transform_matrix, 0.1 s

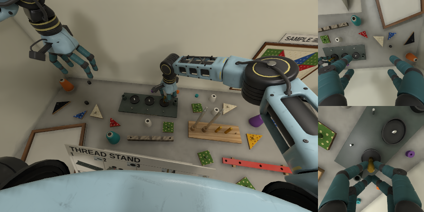R 519 -6 63, 0 0 -100, 80 60 0, 7, tips 19 -12 130, 19 12 130, -19 6 130, -19 -3 130. L 434 317 313, 0 -1 -100, 13 99 -1, 80, tips 18 48 131, 19 -48 131, -19 -49 131, -19 48 131. Base. Head 5 59. Camera 122 8 622, 51 4 -86, 9 -100 0
right matrix: -0.601 0.799 0.000 0.519 0.799 0.601 0.000 -0.006 0.000 0.000 -1.000 0.063; gripper: 0.007; thumb: 0.019 -0.012 0.130; index: 0.019 0.012 0.130; middle: -0.019 0.006 0.130; ring: -0.019 -0.003 0.130
left matrix: -0.992 0.127 0.003 0.434 0.127 0.992 -0.006 0.317 -0.003 -0.005 -1.000 0.313; gripper: 0.080; thumb: 0.018 0.048 0.131; index: 0.019 -0.048 0.131; middle: -0.019 -0.049 0.131; ring: -0.019 0.048 0.131
base: 0.000 0.000 0.000
head: 0.085 1.028

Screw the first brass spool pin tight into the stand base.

right matrix: -0.398 0.917 -0.001 0.515 0.917 0.398 -0.001 -0.009 -0.001 -0.001 -1.000 0.063; gripper: 0.000; thumb: 0.019 0.012 0.117; index: 0.019 -0.023 0.105; middle: -0.019 -0.028 0.104; ring: -0.019 0.031 0.102
left matrix: -0.992 0.127 0.003 0.434 0.127 0.992 -0.005 0.317 -0.003 -0.005 -1.000 0.313; gripper: 0.081; middle: -0.019 -0.048 0.131
